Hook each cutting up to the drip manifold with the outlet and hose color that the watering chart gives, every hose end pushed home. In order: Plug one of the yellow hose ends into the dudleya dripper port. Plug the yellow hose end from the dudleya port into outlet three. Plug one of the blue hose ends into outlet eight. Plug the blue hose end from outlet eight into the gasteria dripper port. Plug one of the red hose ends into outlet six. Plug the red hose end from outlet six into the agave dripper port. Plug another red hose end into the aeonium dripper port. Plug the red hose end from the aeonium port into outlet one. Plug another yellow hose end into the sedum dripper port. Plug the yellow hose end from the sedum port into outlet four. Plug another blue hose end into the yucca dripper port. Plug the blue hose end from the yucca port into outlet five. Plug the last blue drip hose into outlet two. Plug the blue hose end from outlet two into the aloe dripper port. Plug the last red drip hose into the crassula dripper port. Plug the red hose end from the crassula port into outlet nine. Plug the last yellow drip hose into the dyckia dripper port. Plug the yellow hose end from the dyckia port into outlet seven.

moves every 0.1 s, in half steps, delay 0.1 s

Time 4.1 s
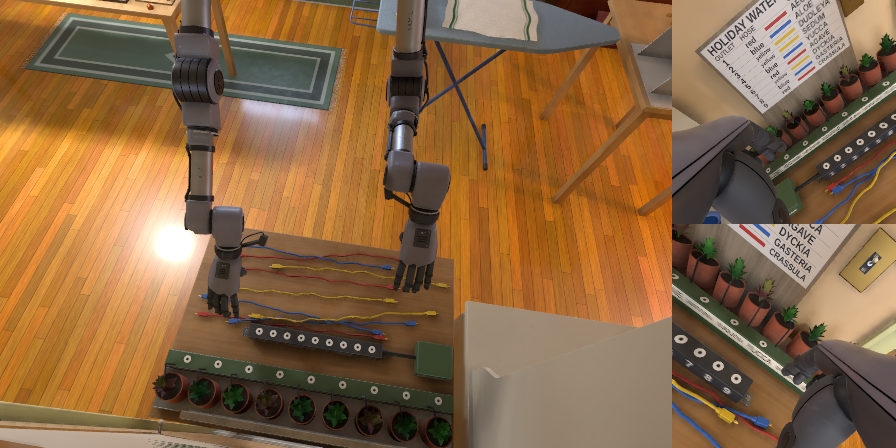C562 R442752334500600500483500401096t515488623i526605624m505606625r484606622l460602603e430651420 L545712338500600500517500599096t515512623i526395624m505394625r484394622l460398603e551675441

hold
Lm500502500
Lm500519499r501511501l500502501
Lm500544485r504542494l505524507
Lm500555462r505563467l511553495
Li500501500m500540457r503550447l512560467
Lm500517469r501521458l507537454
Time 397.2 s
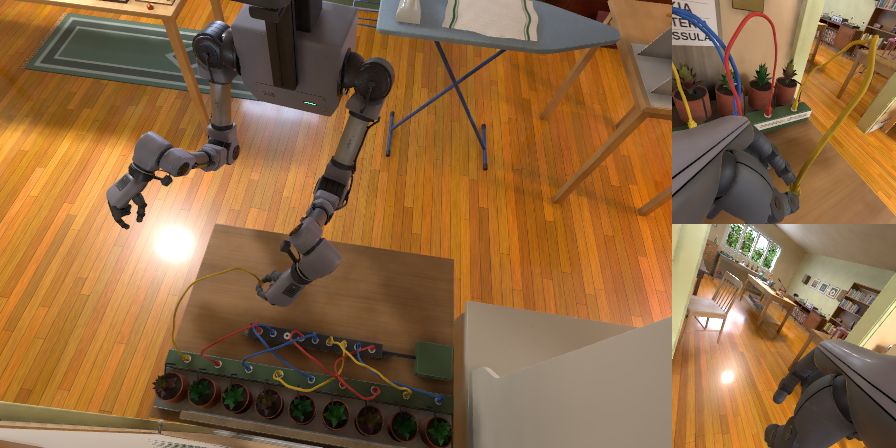C562 R358743387489595471425473440011t515528625i522564626m505543574r489540566l473538559e408761467 L452751343445572542540479589000t514464624i521444625m505455563r488457555l472460551e498749416

B486438500
B486442500
B488448500
B490456500
B492466500
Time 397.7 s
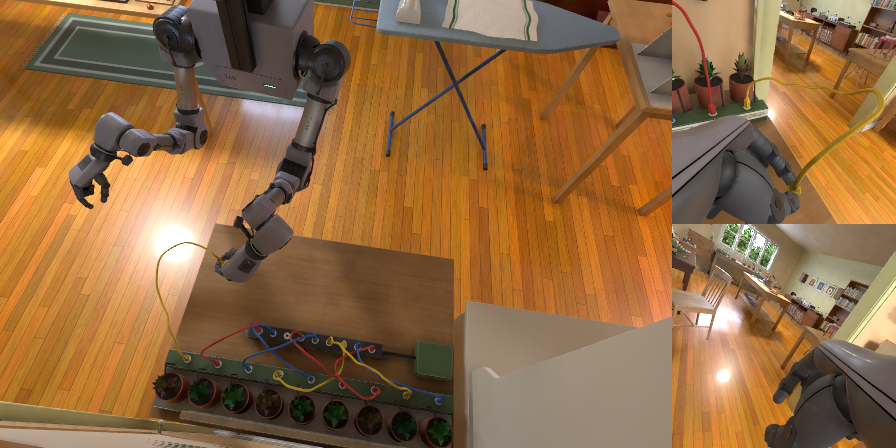C562 R331743402489595471425473440011t515528625i522564626m505543574r489540566l473538559e381761482 L425751358445572542540479589000t515464624i521444625m505455563r488457555l472460551e472749431

B494476500
B497486500
hold
hold
hold
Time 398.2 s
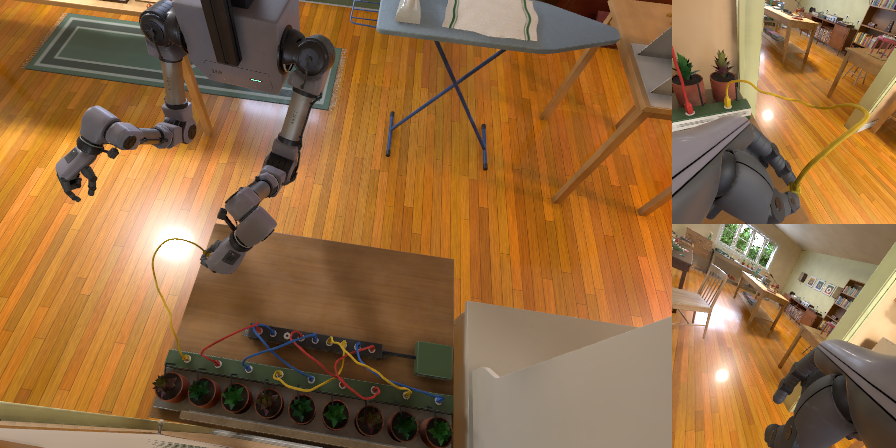C562 R326743405489595471425473440011t515528625i522564626m505543574r489540566l473538559e375761486 L419751361445572542540479589000t515464624i521444625m505455563r488457555l472460551e465749435

hold
hold
hold
hold
hold
hold
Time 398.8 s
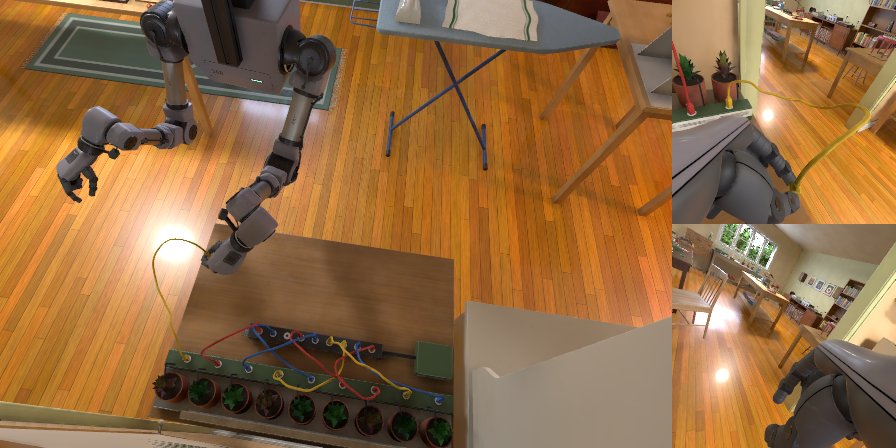C562 R326743405489595471425473440011t515528625i522564626m505543574r489540566l473538559e375761485 L419751361445572542540479589000t515464624i521444625m505455563r488457555l472460551e466749435

hold
hold
L518502491500486500500
L538506484500470500500
L559508474500452500500
L573512468500438500500
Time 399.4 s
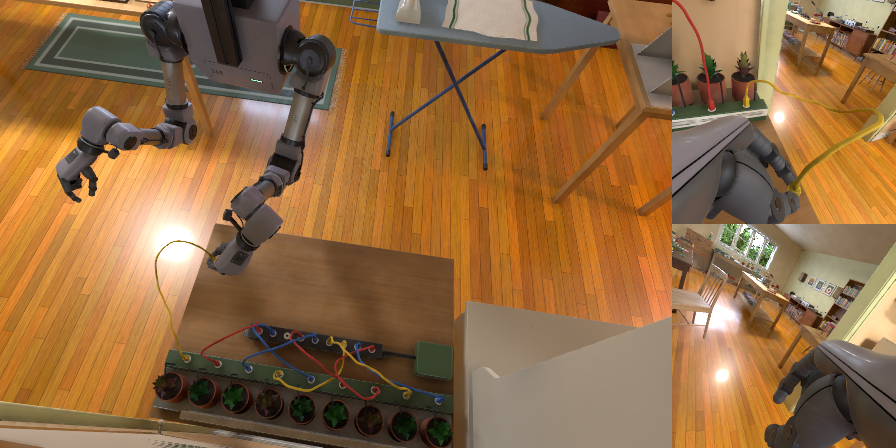C562 R326743405489595471425473440011t515528625i522564626m505543574r489540566l473538559e375761485 L426752358438572530521479595000t515464624i521444625m505455563r488457555l472460551e469752438

L584514460500428500500
L588514460500424500500
L592514458500420500500
L587512457499422497500
L588512456499420497500t505478491
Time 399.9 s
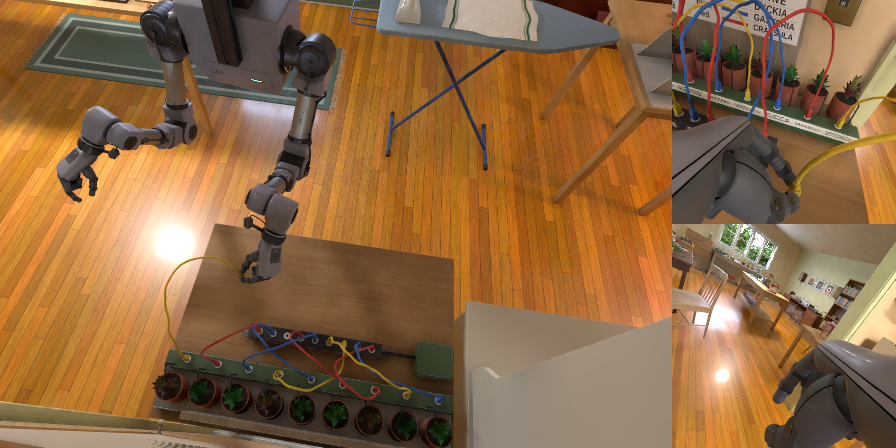C562 R326743406489595471425473440011t515528625i522564626m505543574r489540566l473538559e375761485 L447755347431572489463478590000t515464624i521444625m505455563r488457555l472460551e474756445

L587514455499418497500
L585516454500418500500
L578516450500420500500
L560520445499422497500
L539526442499426497500
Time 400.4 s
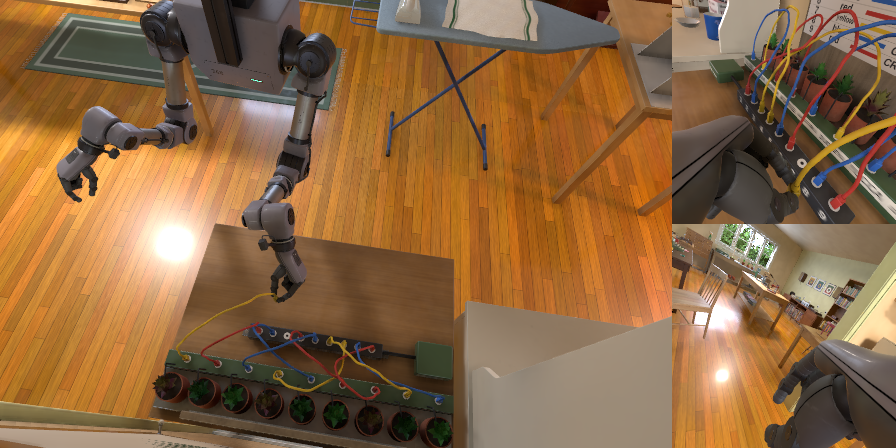C562 R326743406489595471425473440011t515528625i522564626m505543574r489540566l473538559e375761486 L470759333456572446412478542000t514464624i521444625m505455563r488457555l472460551e474756444

L515530445499438497500
L502528454499452497500
L496522469500470500500
L497514480500486500500
hold
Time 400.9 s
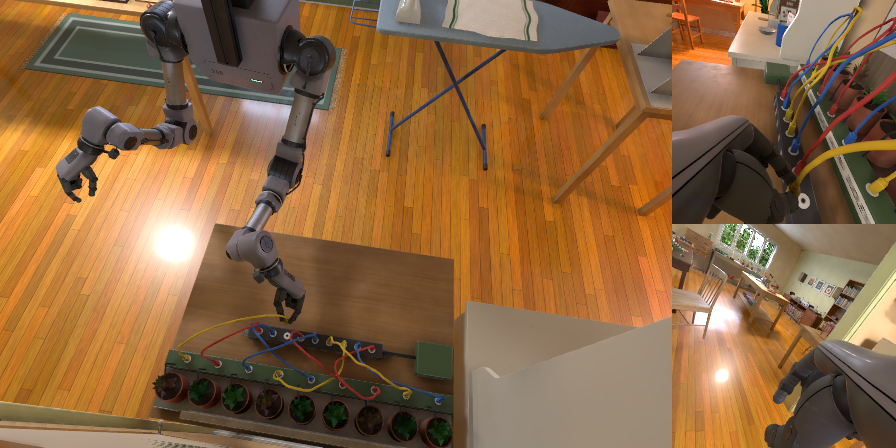C562 R326743405489595471425473440011t515528625i522564626m505543574r489540566l473538559e375761485 L474766320484572433402479501000t514464624i521444625m505455563r488457555l472460551e469747430

L501502498500498500500
hold
Lt507478491
L499500497
L498504486498500495500
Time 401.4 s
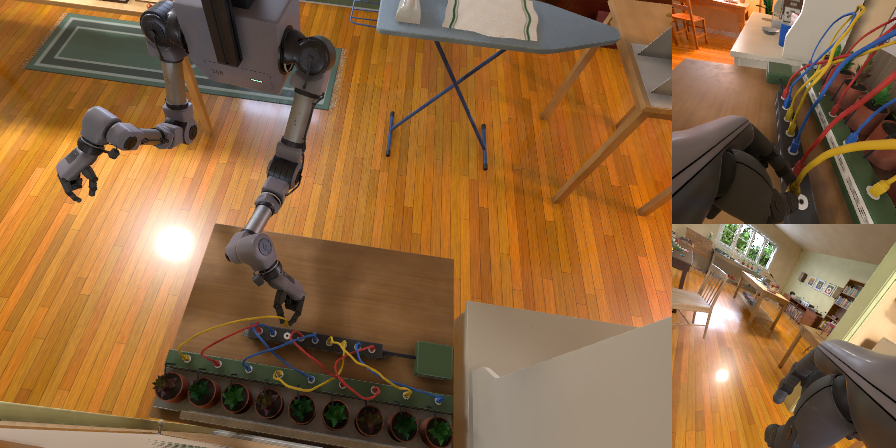C562 R326743405489595471425473440011t515528625i522564626m505543574r489540566l473538559e375761485 L474766319485572433402479500000t514464624i521444625m505455563r488457555l472460551e469746430

L498510474494500490500
L498512474494500490500
L498514481497500494500
L501512489497500496500
L500510496
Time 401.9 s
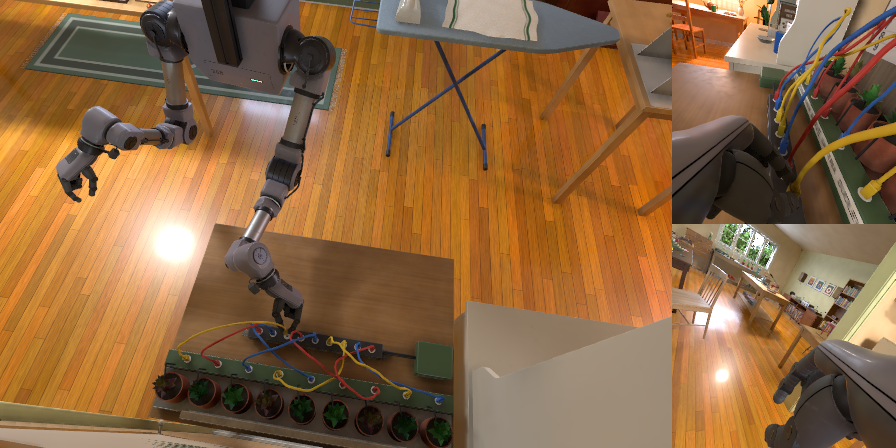C562 R326743405489595471425473440011t515528625i522564626m505543574r489540566l473538559e375761485 L474769314489571430401485500000t514464624i521444625m505455563r488457555l472460551e468744427

L500510500
L499512502
L500512500
L500512500
hold
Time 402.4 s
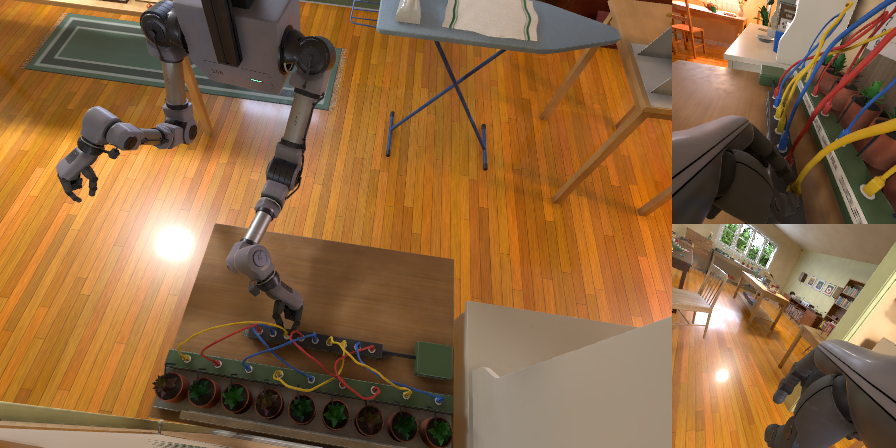C562 R326743405489595471425473440011t515528625i522564626m505543574r489540566l473538559e375761485 L474771314490570430401486500000t515464624i521444625m505455563r488457555l472460551e469744427

hold
L499506502
hold
hold
L500510500
